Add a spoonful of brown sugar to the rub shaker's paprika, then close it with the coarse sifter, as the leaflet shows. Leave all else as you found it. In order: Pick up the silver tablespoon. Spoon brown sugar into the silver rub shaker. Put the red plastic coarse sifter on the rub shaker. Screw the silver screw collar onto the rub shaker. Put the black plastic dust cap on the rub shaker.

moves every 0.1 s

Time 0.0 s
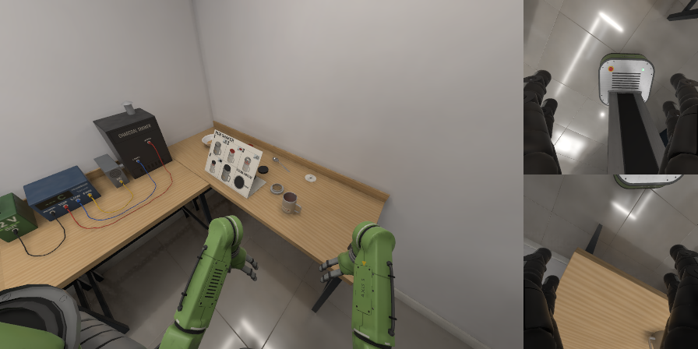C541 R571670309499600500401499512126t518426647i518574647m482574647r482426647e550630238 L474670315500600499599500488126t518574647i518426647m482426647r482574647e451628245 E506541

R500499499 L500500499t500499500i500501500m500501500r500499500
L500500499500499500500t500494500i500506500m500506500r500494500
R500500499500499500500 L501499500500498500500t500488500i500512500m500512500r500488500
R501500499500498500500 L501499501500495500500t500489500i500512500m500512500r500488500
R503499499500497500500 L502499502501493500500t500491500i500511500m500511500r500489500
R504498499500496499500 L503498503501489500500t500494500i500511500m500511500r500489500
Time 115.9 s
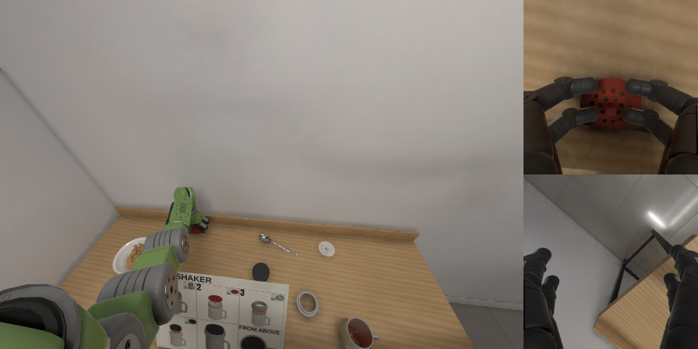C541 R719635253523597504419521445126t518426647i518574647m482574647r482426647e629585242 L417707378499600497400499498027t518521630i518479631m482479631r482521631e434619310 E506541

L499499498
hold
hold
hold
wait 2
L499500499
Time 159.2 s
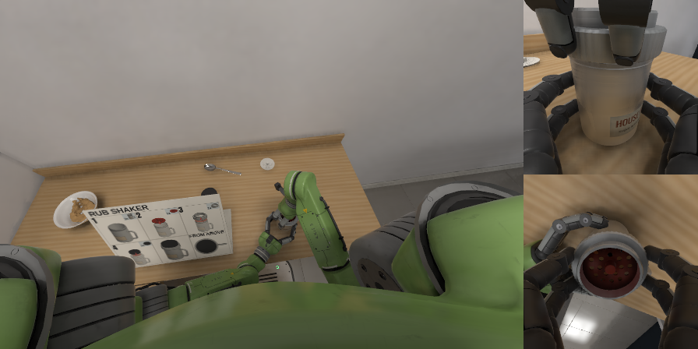C560 R525669303500600500579500561071t519456646i518543646m482542646r482456646e554620233 L523687302561510579579500439068t519541646i518457646m482457646r482541646e429633232 E492560

Ri502450482m502450482r502551482
R500500500i502450482m502450482r502551482
Ri502450482m502450482r502551482
Ri502450482m502450482r502551482
Ri502450482m502450482r502551482
R500501500i502450482m502450482r502551482
R500502500i502450482m502450482r502551482
Ri502450482m502450482r502551482
R500503500i502450482m502450482r502551482
R501504501i502450482m502450482r502551482
R501505501i502450482m502450482r502551482
R500506501i502450483m502451483r502551483
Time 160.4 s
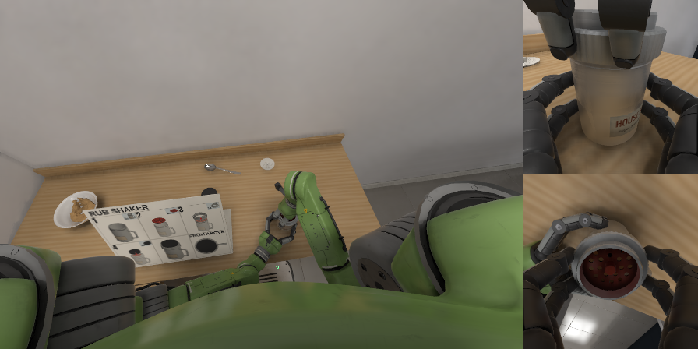C560 R526670303500600500579500561070t519456646i518542646m482542646r482456646e554621233 L523687302561510579579500439068t519541646i518457646m482457646r482541646e430633233 E492560

Ri502450483m502451483r502551483
Ri502450483m502451483r502551483
R501506501
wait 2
R501506501500503500500
R501506501500506500500
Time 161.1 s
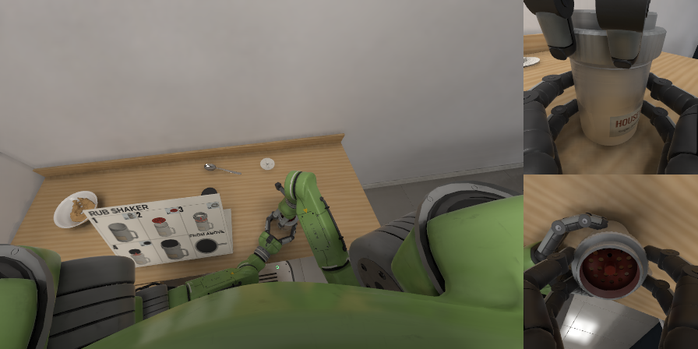C560 R526670303500600500580500560070t519456646i518542646m482542646r482456646e554621233 L523687302561510579579500439068t519541646i518457646m482457646r482541646e430633233 E492560

R501505501500514500500
R501505501500522499500
R500504501500529499500
R500504501500534500500
R501504501500536500500
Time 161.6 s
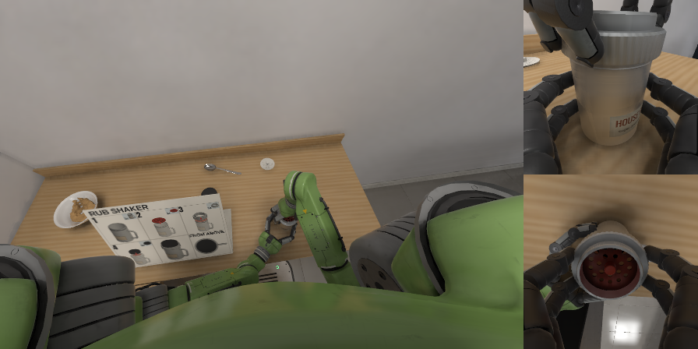C560 R525670303500600500598500518070t519456646i518542646m482542646r482456646e554623233 L523687302561510579579500439068t519541646i518457646m482457646r482541646e429633233 E492560

R501503501500537500500
R501503501500537499500
R501504501500538500500
R501504501500537500500
R501503501500537500500
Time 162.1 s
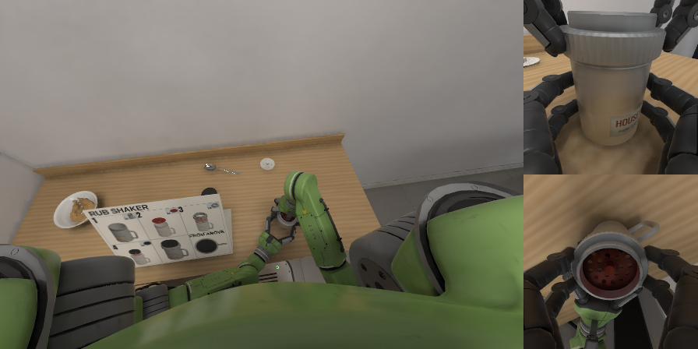C560 R525670302500600500589500455070t519456646i518542646m482542646r482456646e554626234 L523687302561510579579500439068t519541646i518457646m482457646r482541646e430633233 E492560

R501503501500537499500
R501503501500538499500
R501504501500538500500
R501504501500537500500
R501503501500535500500
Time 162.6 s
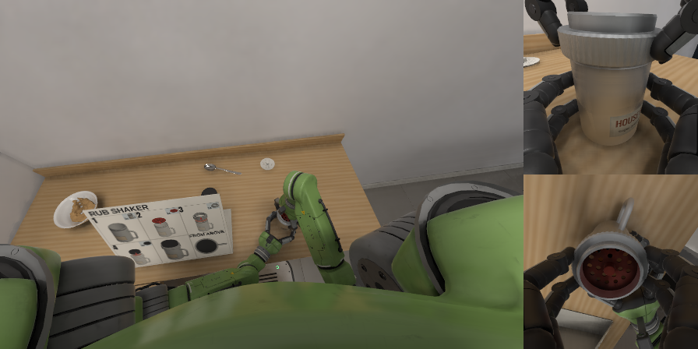C560 R525670302500600500543500410070t519456646i518543646m482542646r482456646e554629235 L523687302561510579579500439068t519541646i518457646m482457646r482541646e430633232 E492560

R501503501500531500500
R501504501500524500500
R501503501500516499500
R501503501500508499500
R501503501500503500500
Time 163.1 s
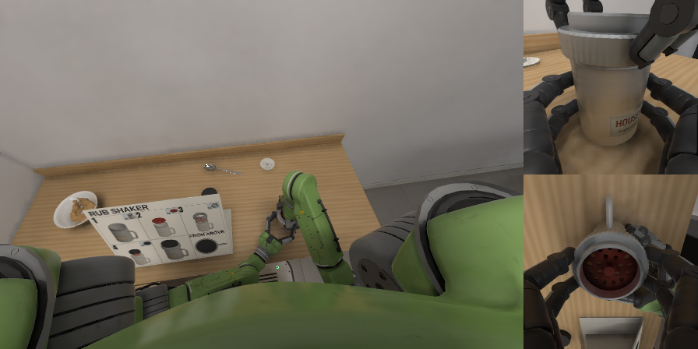C560 R525670302500600500514500401070t519456646i518543646m482542646r482456646e553631235 L523687302561510579579500439068t519541646i518457646m482457646r482541646e430633232 E492560

R501503501500501500500
hold
hold
R502503500500503500500
R502503500500506500500
R501503501500512500500
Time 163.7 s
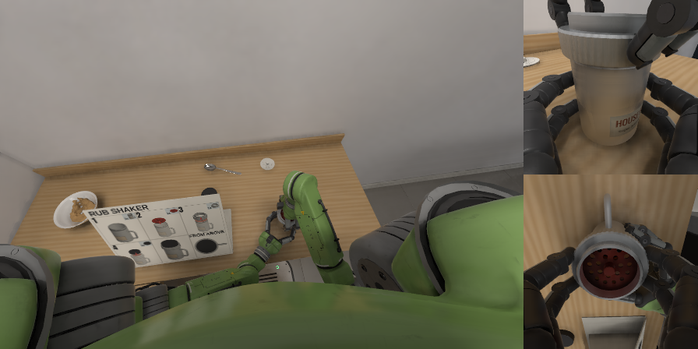C560 R525670302499600500510500401070t519456646i518543646m482542646r482456646e553631235 L523687302561510579579500439068t519541646i518457646m482457646r482541646e430633232 E492560

R501503501500519499500e500500500
R501503500500527499500
R501503500500533500500e500500499
R501503500500538500500
R501503500500540500500e500500500
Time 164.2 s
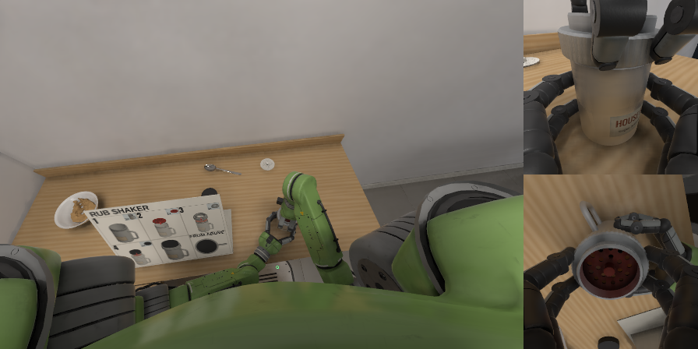C560 R524671303499600500463500407070t519456646i518543646m482542646r482456646e553632235 L523688302561510579579500439068t519541646i518457646m482457646r482541646e430634232 E492560

R501503500500541500500 Le498502500
R501503500500541500500e500499500
R501503500499541500500 Le498502500
R501503501499541500500e500498500
R501503501500541500500
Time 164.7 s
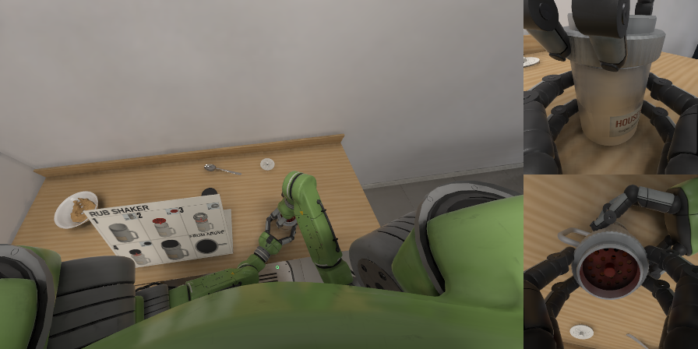C560 R524671303499600500411499455070t519456646i518543646m482542646r482456646e553632236 L523688302561510579579500439068t519541646i518457646m482457646r482541646e430634233 E492560

R501503500500541500500e500499499
R501503500500541500500 Le498503500
R501503500499541500500e500500500
R501503500499541500500
R501503501500541500500e500499499
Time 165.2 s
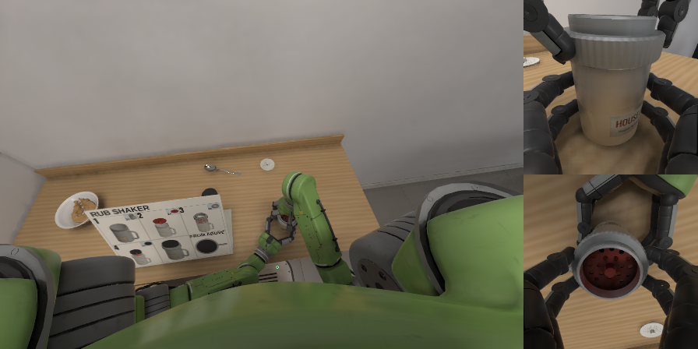C560 R524672303500600500403500524070t519456646i518543646m482542646r482456646e553633236 L523689302561510579579500439068t519541646i518457646m482457646r482541646e430634233 E492560

R501502501500541500500e500499499 Le498503500
R501502500500541500500
R501502500500541500500e500501499
R501502501500541500500
R501502501500541500500e500500499
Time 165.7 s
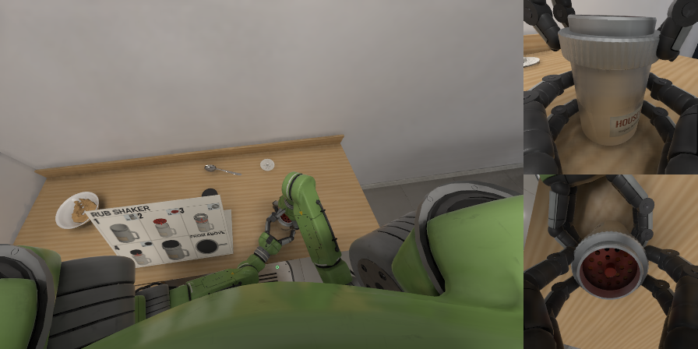C560 R525673304500600500443500582070t519456646i518542646m482542646r482456646e553634236 L523689302561510579579500439068t519541646i518457646m482457646r482541646e430635232 E492560

R501502500500541500500
R501502500500540500500e500500499
R501502501500539500500 Le498503500
R501502501500535500500e500503499
R501502500500529500500
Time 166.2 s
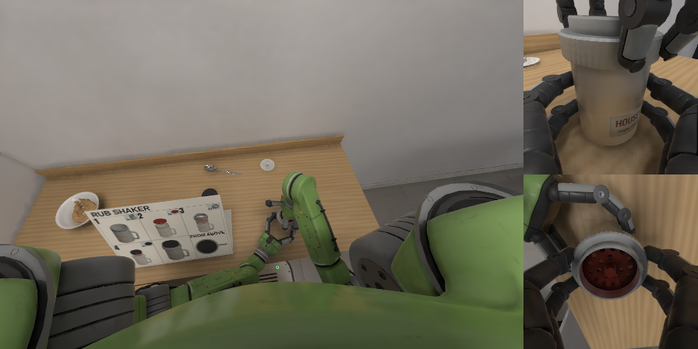C560 R525673304500600500508500600070t519456646i518542646m482542646r482456646e553634236 L523689302561510579579500439068t519541646i518457646m482457646r482541646e430635232 E492560

R501502500500521500500
R501502500500514500500
R500502500500508500500
hold
hold
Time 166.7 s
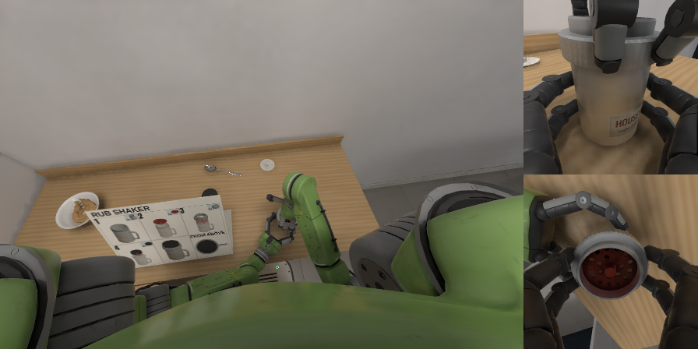C560 R525673303500600500530500595070t519456646i518542646m482542646r482456646e553635236 L523689302561510579579500439068t519541646i518457646m482457646r482541646e430635232 E492560

R500502501500507500500
R500502501500515500500
R500502501500519500500
R500502501500518500500
R500502501500511500500
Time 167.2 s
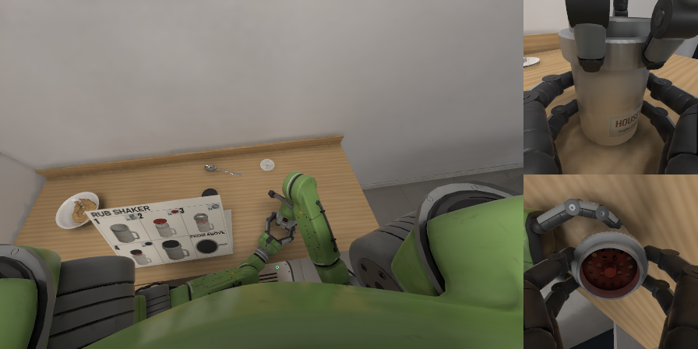C560 R525673303500600500550500587070t519456646i518542646m482542646r482456646e553636236 L523689302561510579579500439068t519541646i518457646m482457646r482541646e430635232 E492560

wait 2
Rt499526495i500461490m500461490r500540490
Rt500509499i500486499m500486499r500514499
Rt500499500i500500501m500500501r500500501
Rt500499500i500501500m500501500r500499500
Rt500499500i500502500m500502500r500499500
Rt500499500i500502500m500502500r500499500
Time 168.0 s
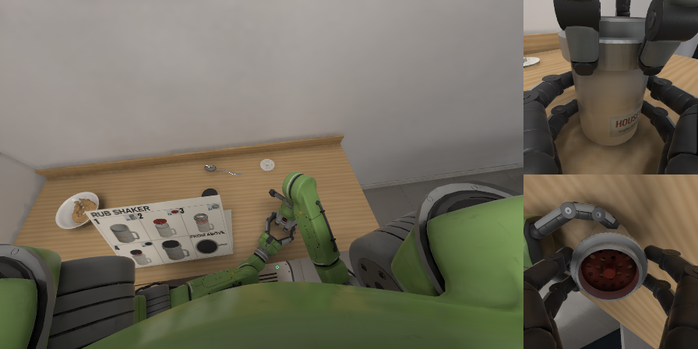C560 R525673303500600500553500585076t519453646i518545646m482544646r482452646e553636236 L523689302561510579579500439068t519541646i518457646m482457646r482541646e430635232 E492560

R500500500t500496500i500506500m500507500r500496500
Rt499490500i500511500m500513500r500490500
Rt499489501i500512500m500513500r500488500
Rt499494501i500508500m500508500r500493500
Rr500498500
Rt500501500r500501500
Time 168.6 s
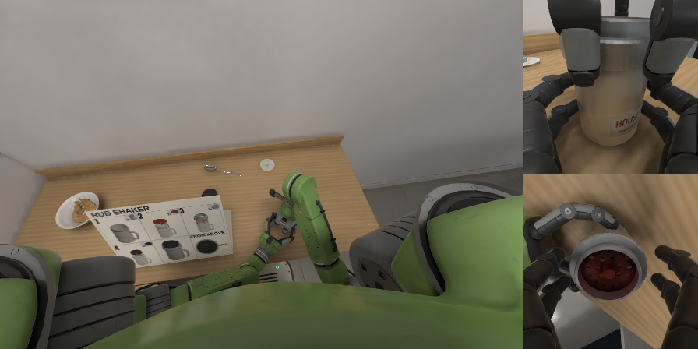C560 R526673303500600500553500585098t518443647i518557647m482558647r482442647e553637236 L523689302561510579579500439068t519541646i518457646m482457646r482541646e430635232 E492560

hold
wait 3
R500500499500496500500
R500500499500489500500
R500500500500478500500
R500499500501469500500
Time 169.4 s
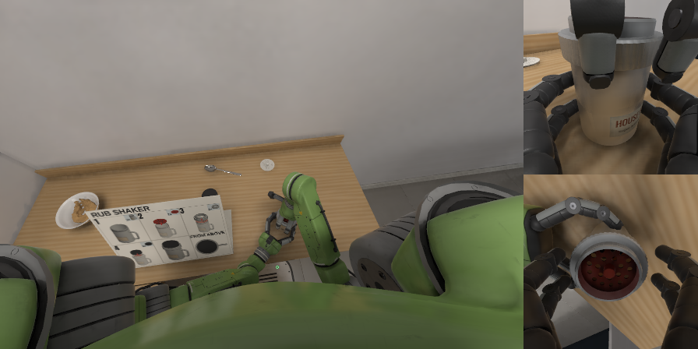C560 R526674303500600500539500592098t518443647i518557647m482558647r482442646e553636236 L523689302561510579579500439068t519541646i518457646m482457646r482541646e430635232 E492560

R499499499500459500500
R499500499500452500500
R500500500500448500500
R500500500500448500500
R500500499500448500500
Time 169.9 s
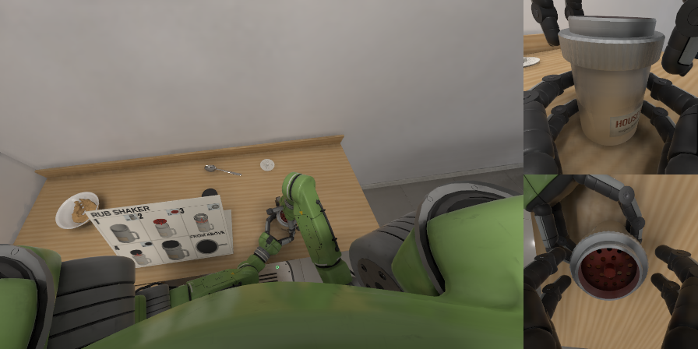C560 R525674304500600500458500591098t518443647i518557647m482558647r482442646e553633235 L523689302561510579579500439068t519541646i518457646m482457646r482541646e430635232 E492560

R500500499500448500500
R500500499500448500500e502489496
R500500499500448500500 Le500500501
R500499499500448500500
R500500498500447500500
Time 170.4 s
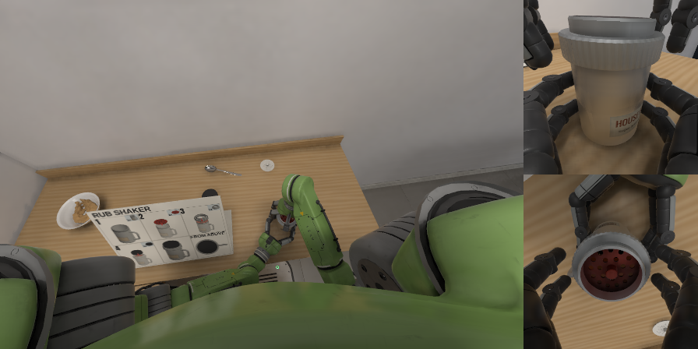C560 R525675303500600500402500520098t518443647i518557647m482558647r482442646e554629234 L523690302561510579579500439068t519541646i518457646m482457646r482541646e430636232 E492560

R500499499500448501500
R500500500500448500500
R500500500500448500500
R500500500500448500500
R501500500500448500500e500500498
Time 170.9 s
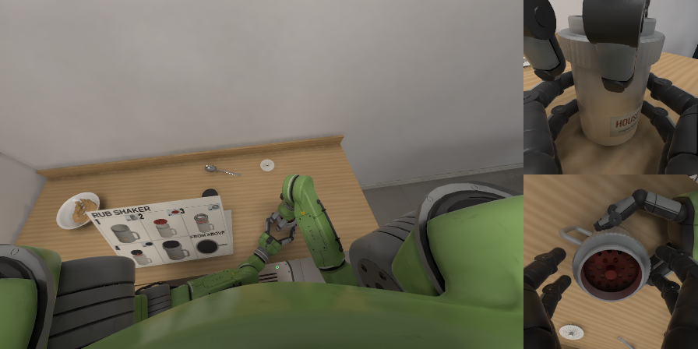C560 R524675303500600500420499440098t518443647i518557647m482558647r482442646e554625233 L523690302561510579579500439068t519541646i518457646m482457646r482541646e430636232 E492560

R501500499500448500500
R500499499501447500500e501502498
R500499499500447500500 Le502498501
R500500499500448500500e500502500
R500500500500448500500 Le502498501
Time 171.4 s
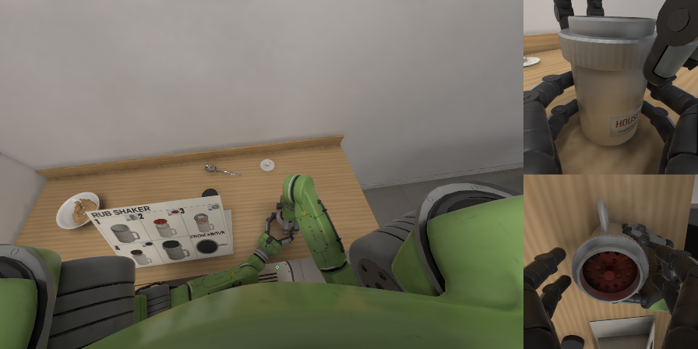C560 R525674302500600499510499401098t518443647i518557647m482558647r482442646e554624233 L523689302561510579579500439068t519541646i518457646m482457646r482541646e429636232 E492560

R500501500500448500500e500504500
R501499500500448500500e499503500
R501500500500448501500 Le502499501
R500499500500447500500e499500500
R500500500500447500500
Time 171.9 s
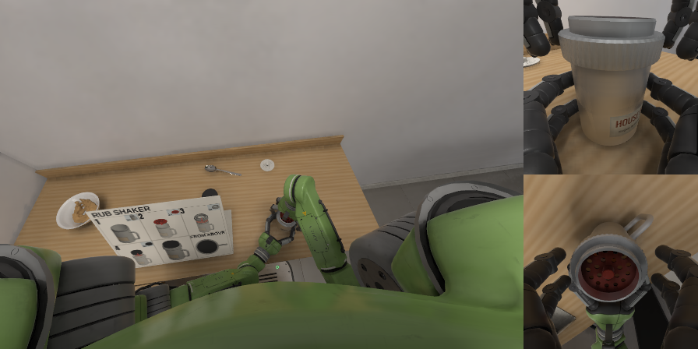C560 R525674302500600499581500441098t518443647i518557647m482558647r482442646e554625232 L523690302561510579579500439068t519541646i518457646m482457646r482541646e430636232 E492560

R500501500500448500500e500504501
R500499500500448500500 Le502497501
R500500501500449500500e500501501
R500499501500454500500
R500501500500462500500
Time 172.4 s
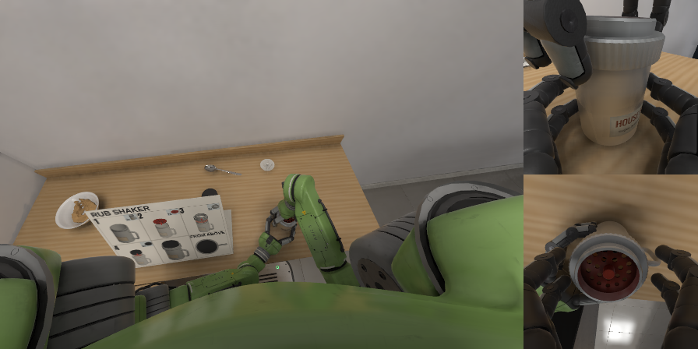C560 R526674303501600500596499529098t518443647i518557647m482558647r482442646e554624233 L523689302561510579579500439068t519541646i518457646m482457646r482541646e429636232 E492560

R500499500500473500500
R500500499500483500500
R500499500500492500500
hold
hold
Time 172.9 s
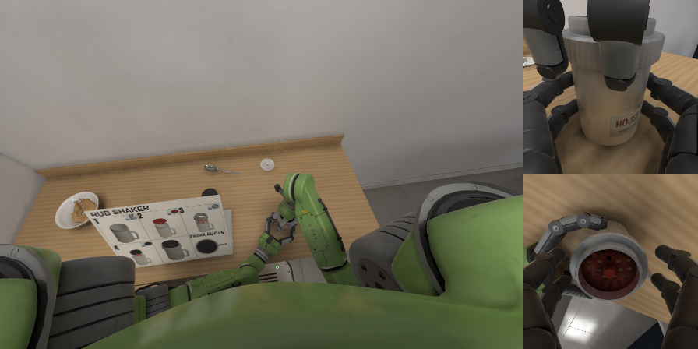C560 R526673303501600500579499561098t518443647i518557647m482558647r482442646e554622233 L523689302561510579579500439068t519541646i518457646m482457646r482541646e429636232 E492560

hold
R500500499500492500500t500505500i500495500m500496500r500505500
R500500499500485500500
R500500499500488500500m500495500r500505500
Rt500502500i500495500m500495500r500505500
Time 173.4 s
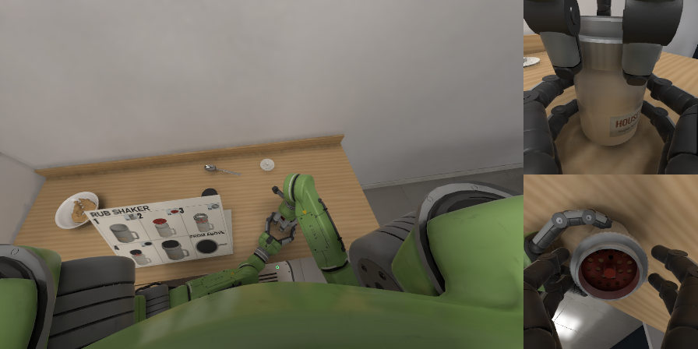C560 R526673303501600500570499572089t518447647i518553647m482553647r482447646e554622233 L523689302561510579579500439068t519541646i518457646m482457646r482541646e429636232 E492560

Ri500495500m500495500r500505500
Rt500502500i500495500m500495500r500505500
Rt500503500i500495500m500495500r500505500
Rt500503500i500495500m500495500r500505500
Rt500503500i500495500m500495500r500505500
Rt500504500i500495500m500495500r500501500
Rt500504500i500499500m500495500
Rt500504500i500501500m500499500
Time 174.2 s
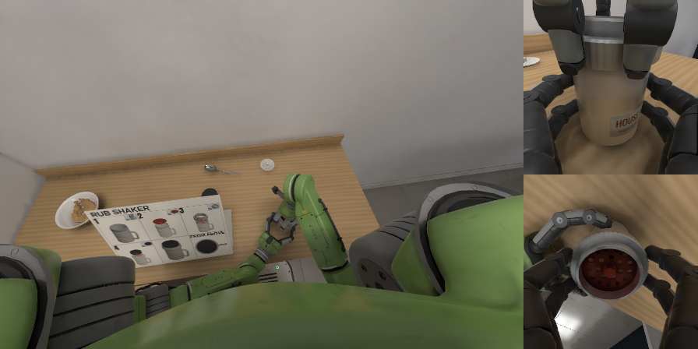C560 R526673303501600500570500572075t518454647i518544647m482543647r482454646e554622233 L523689302561510579579500439068t519541646i518457646m482457646r482541646e429636232 E492560

Rt500512499i500481498m500482498r500520498
Rt500526496i500461491m500463491r500540492
R500500499500501500500t500537491i500447481m500448481r500553482
R500500500500504500500i500449482m500450482r500552483
R500500500500508500500r500551483
R500500500500516500500t499535492
R500500500500524500500m500450482
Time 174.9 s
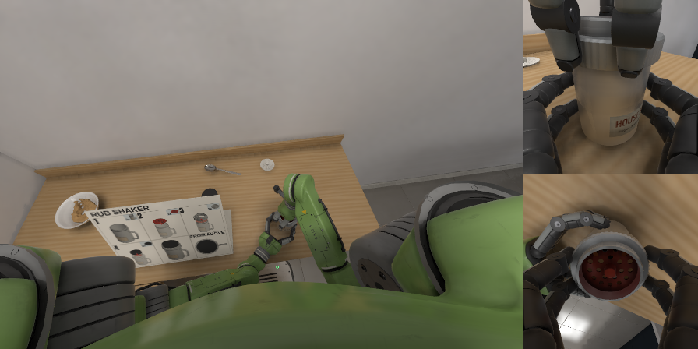C560 R526673303501600500575500566071t519456646i518543646m482542646r482456646e554622233 L523689302561510579579500439068t519541646i518457646m482457646r482541646e429636232 E492560

R500500500500532500500
R499500500501538500500
R499500500501540500500
R500500500500540500500
R500500500500541500500
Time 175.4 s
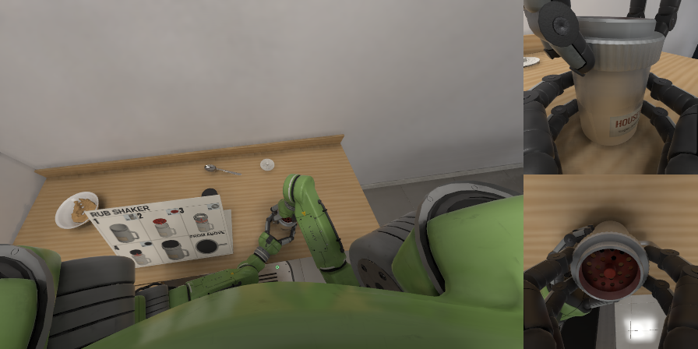C560 R525673302501600500600499503071t519456646i518543646m482542646r482456646e554625233 L523689302561510579579500439068t519541646i518457646m482457646r482541646e429636232 E492560

R500500500500541500500
R500500500500541500500
R500500500500541500500
R500500500500541500500
R500500500500540500500
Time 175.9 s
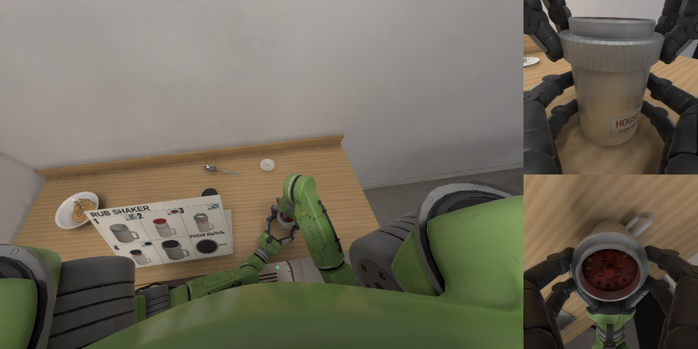C560 R525673302500600499576500435071t519456646i518543646m482542646r482456646e554629233 L523688302561510579579500439068t519541646i518457646m482457646r482541646e429636232 E492560

R500500500500540500500
R500500499500541499500
R500500499500541499500
R500500499500540500500
R500500500500540500500
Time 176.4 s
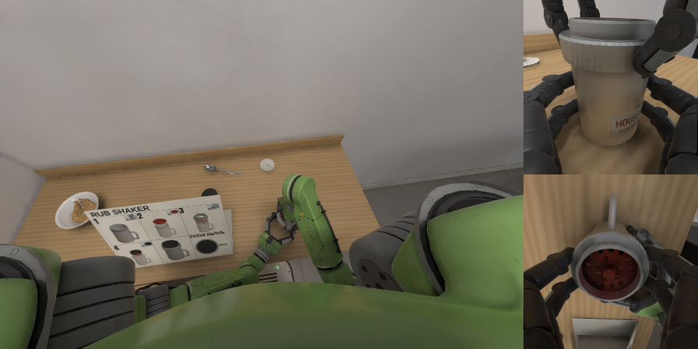C560 R524674302500600499514500401071t519456646i518542646m482542646r482456646e554632234 L523689302561510579579500439068t519541646i518457646m482457646r482541646e429636232 E492560

R500500500500541500500
R500501500500541499500
R500501500500540499500
R500501499500535500500
R500501499500529500500e500500500
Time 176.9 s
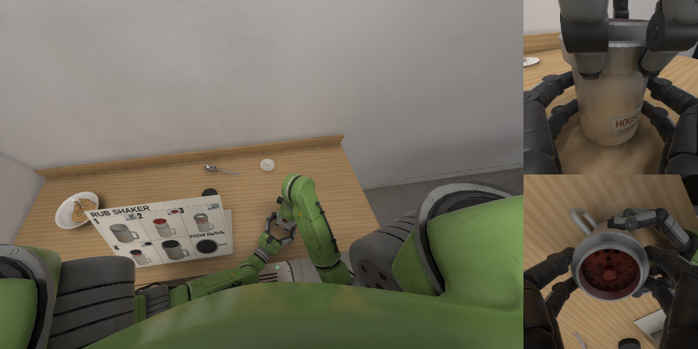C560 R524674302500600500452500412071t519456646i518543646m482542646r482456646e553635235 L523689302561510579579500439068t519541646i518457646m482457646r482541646e429636232 E492560

R500501499500521500500
R500501499500513500500 Li501550482m501549482r501451483
R500501499500506500500
hold
hold
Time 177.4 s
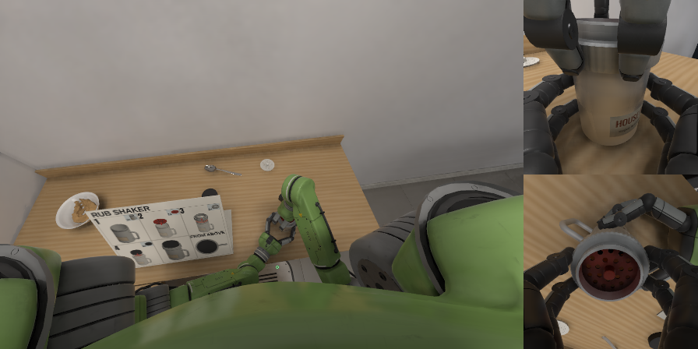C560 R524674303499600500430500429071t519456646i518543646m482542646r482456646e553636235 L523689302561510579579500439068t519541646i518457646m482457646r482541646e429636232 E492560

R500501499500510500500
R500501499500522500500
R500501499499528500500e500497500
R500501499499528500500
R500501499500528500500 L500500500
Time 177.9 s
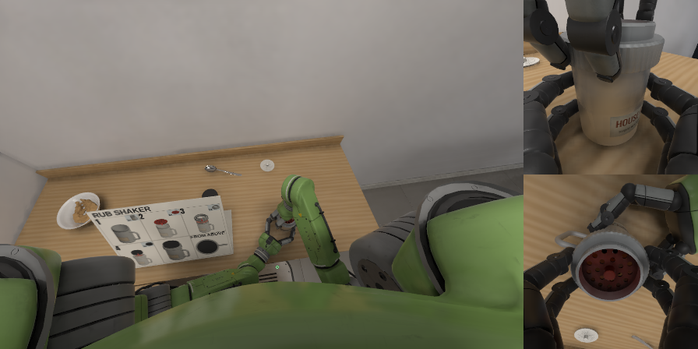C560 R524675303499600500412499453071t519456646i518543646m482542646r482456646e553637235 L523690302561510579579500439068t519541646i518457646m482457646r482541646e430636232 E492560

R500501499500527500500e500499499
R500501499500517500500 Le499502500
hold
hold
R500500499499500500500
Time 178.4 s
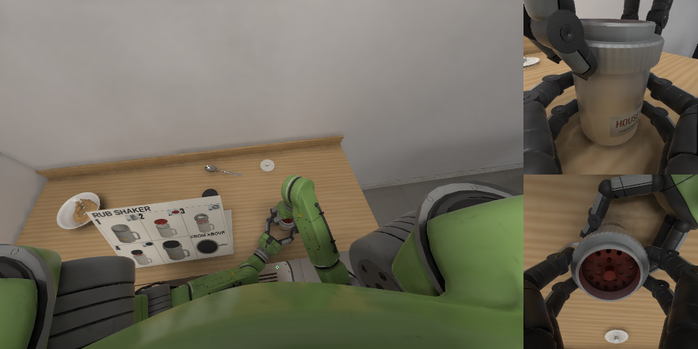C560 R524676303499600501402500482071t519456646i518543646m482542646r482456646e554637235 L523690302561510579579500439068t519541646i518457646m482457646r482541646e430636232 E492560

hold
hold
R500500499500511500500
R500500499500522500500
R501500500500528500500e500500500
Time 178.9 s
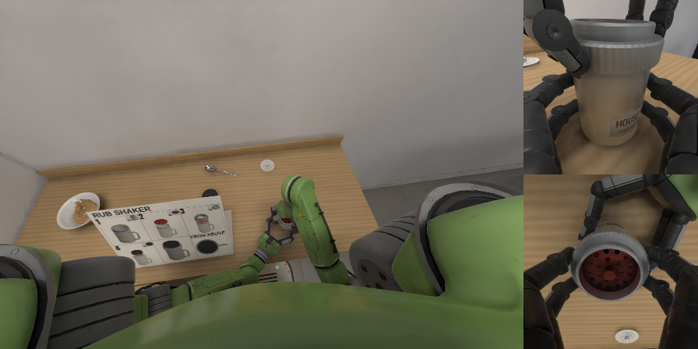C560 R524676303500600500400500497071t519456646i518543646m482542646r482456646e553638236 L523690302561510579579500439068t519541646i518457646m482457646r482541646e430636232 E492560

R501500500500529500500
R500500500500528500500
R500500499500526500500e500498500
R500500499500517500500
hold
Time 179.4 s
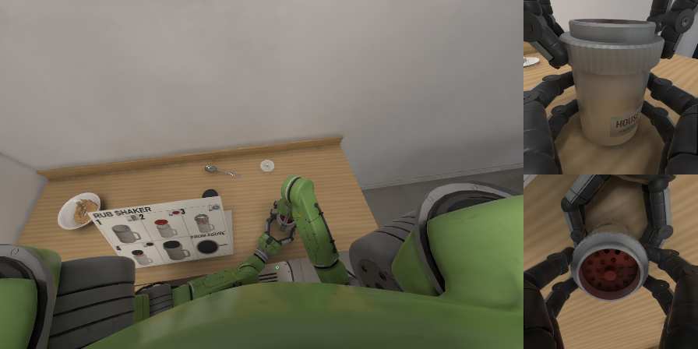C560 R524677303500600501409500540071t519456646i518543646m482542646r482457646e553638235 L523691302561510579579500439068t519541646i518457646m482457646r482541646e430637233 E492560

hold
hold
R500498499499511500500 L500497500
R500498499499523500500
R500499500500528500500e500499500
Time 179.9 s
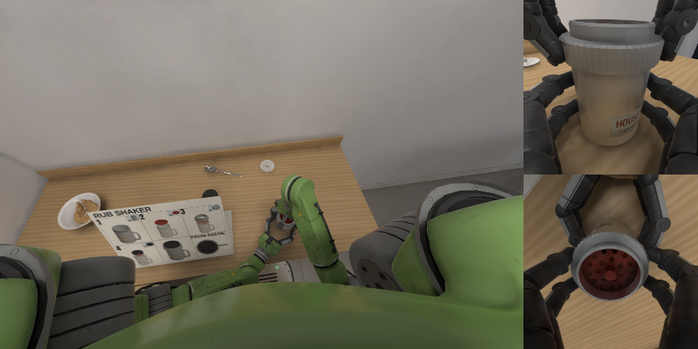C560 R524676303500600500414500550071t519456646i518543646m482542646r482457646e553638236 L523691302561510579579500439068t519541646i518457646m482457646r482541646e430637232 E492560

R500500499500528500500
R500500499500528500500
R500500499500527500500e500499500
R500500499500517500500
R500500499500507500500
